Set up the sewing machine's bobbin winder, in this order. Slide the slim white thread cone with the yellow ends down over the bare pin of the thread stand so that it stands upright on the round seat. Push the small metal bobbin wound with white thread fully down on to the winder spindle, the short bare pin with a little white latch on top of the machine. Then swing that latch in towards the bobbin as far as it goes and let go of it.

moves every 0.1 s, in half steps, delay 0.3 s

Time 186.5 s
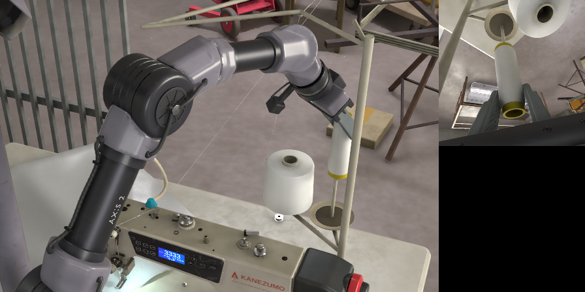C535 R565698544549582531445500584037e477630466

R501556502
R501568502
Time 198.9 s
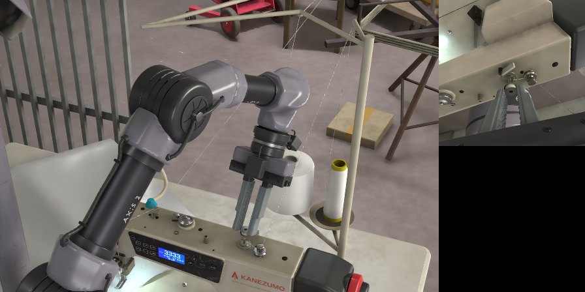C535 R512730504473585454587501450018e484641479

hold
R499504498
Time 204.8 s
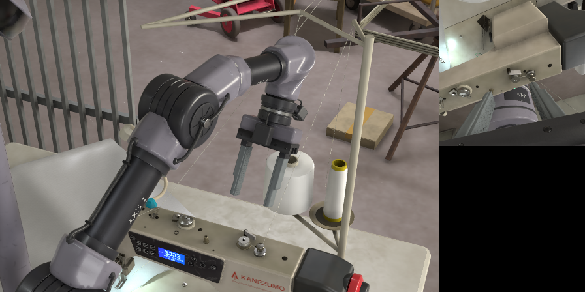C535 R516718515473584453587500450060e486649485

hold
hold
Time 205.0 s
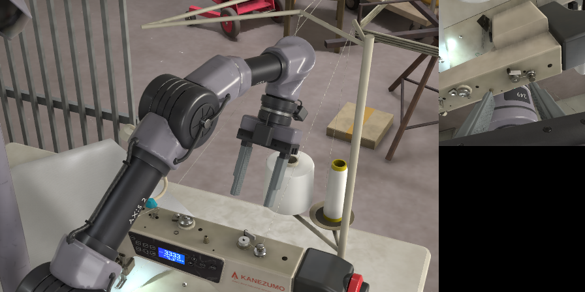C535 R516719515473584453587500450060e486649485

hold
hold
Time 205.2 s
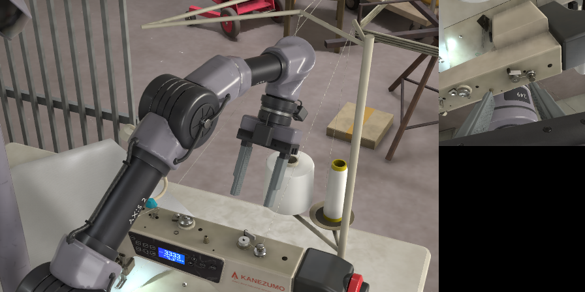C535 R516719515473584453587500450060e486649485

hold
hold
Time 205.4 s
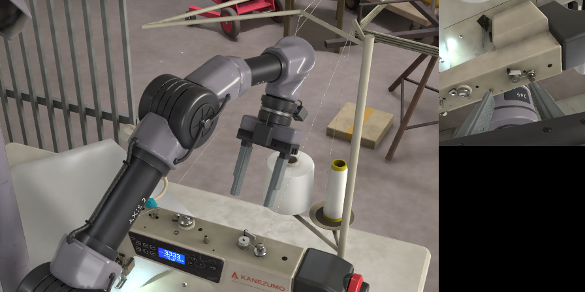C535 R516719515473584453587500450060e486649485

hold
hold
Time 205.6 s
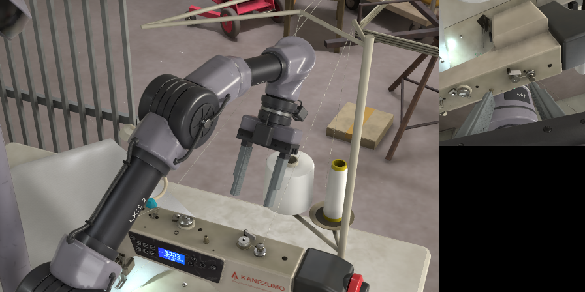C535 R516719515473584453587500450060e486649485

done
